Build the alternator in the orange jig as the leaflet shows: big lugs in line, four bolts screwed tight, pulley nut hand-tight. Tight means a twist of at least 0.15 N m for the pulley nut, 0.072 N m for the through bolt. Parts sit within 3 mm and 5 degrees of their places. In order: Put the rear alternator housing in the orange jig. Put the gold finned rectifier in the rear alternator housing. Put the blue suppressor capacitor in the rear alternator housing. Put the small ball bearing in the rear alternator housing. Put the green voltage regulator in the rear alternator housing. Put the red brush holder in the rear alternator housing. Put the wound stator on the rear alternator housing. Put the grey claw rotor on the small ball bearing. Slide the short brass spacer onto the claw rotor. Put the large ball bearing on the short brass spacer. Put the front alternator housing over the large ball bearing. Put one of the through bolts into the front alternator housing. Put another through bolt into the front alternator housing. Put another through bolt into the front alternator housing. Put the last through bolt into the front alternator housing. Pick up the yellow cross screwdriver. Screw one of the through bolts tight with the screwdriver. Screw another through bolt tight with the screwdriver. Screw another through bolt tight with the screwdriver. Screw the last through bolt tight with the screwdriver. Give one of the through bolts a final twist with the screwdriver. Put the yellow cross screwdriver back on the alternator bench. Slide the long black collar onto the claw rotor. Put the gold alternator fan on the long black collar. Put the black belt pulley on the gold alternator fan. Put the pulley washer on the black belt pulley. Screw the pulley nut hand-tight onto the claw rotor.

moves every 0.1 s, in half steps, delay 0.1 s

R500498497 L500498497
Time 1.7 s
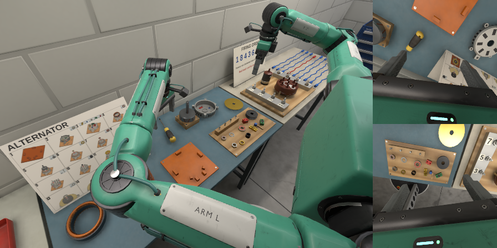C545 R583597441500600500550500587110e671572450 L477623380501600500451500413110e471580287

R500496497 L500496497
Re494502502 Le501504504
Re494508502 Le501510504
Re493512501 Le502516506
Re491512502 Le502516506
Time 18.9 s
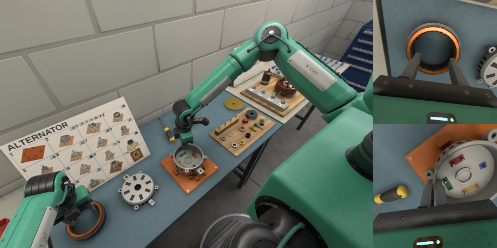C545 R496663374500600500530500405006e570554401 L412662299500600500577500564056e441592212

R504516502
R504514499497500500500
R503512497
R503510497
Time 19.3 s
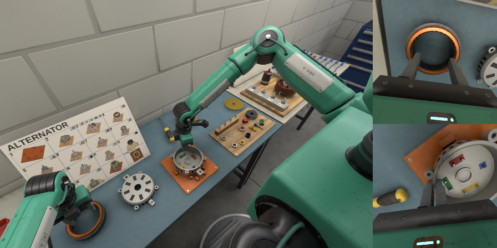C545 R496667375500600499531499405006e569558403 L412662300500600500577500564056e441592212

R504508499
R503508500
R503508500
R503504497
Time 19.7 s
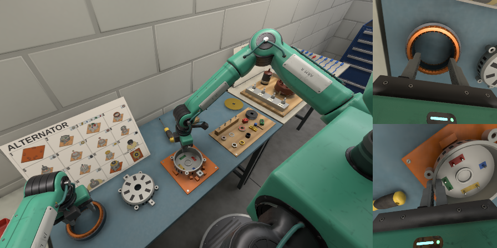C545 R496670375500600499531499405006e568560403 L412662300500600500577500564056e441592212

hold
hold
R503496500
hold
hold
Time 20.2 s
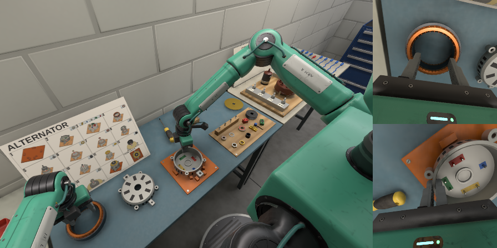C545 R496670375500600499531499405006e568560403 L412662300500600500577500564056e441592212

hold
hold
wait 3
R503498500500500500510
R503498500500500500508
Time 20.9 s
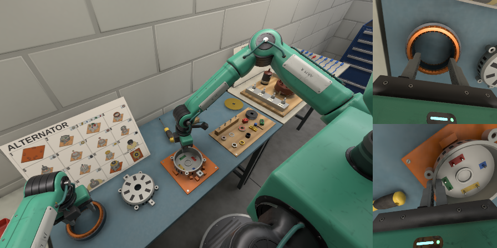C545 R496670375500600499531499405012e568560403 L412662300500600500577500564056e441592212

hold
hold
R504492499
R504468499
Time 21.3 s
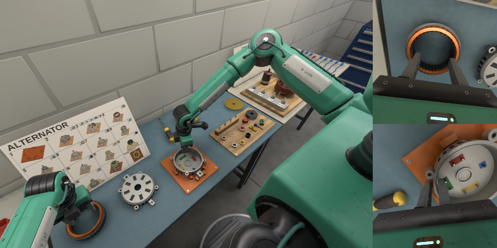C545 R496670375500600499531499405014e568560403 L412662300500600500577500564056e441592212

R513448502500496500509
R548446518500488500500
R587456533500482500504
R608472543500482500500
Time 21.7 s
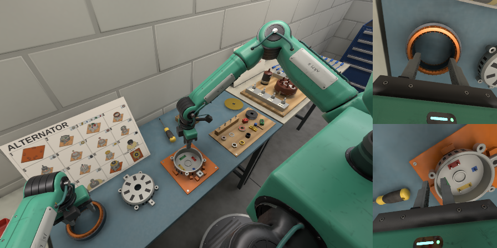C545 R503660378500600499537499407027e574554405 L412662299500600500577499564056e441592212

R612486545500486500503e590470539
R612494545500490500500e594480537
R611496543500490500505e609508550
R611498543500488500500e625540561
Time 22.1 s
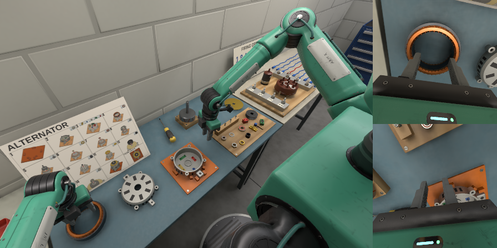C545 R526657388500600499546499411035e595547414 L412662300500600500577500564056e441592212

R614498546500486500504e635546554
R614500546500486500500e635546540
R612500545501486499504e638546528
R611498543501488499500e645558519
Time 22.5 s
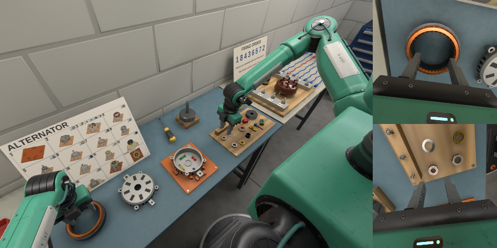C545 R551658398500600499554499416043e624555425 L412662300500600500577500564056e441592212

R609498545500488500504e644560503
R611502546500490500500e645562489
R609506545501490499505e636558477
R607512545501488499500e631562466
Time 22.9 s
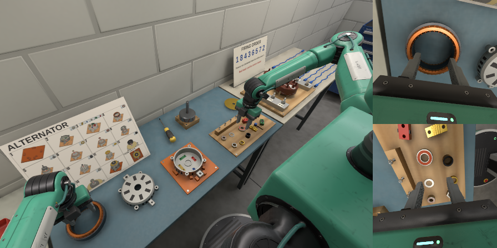C545 R574658407500600499561499421052e657568426 L412662300500600500577500564056e441592212

R597518540501486499500
R570526527501486499500
R541526516501488499500
R517516506e517518495
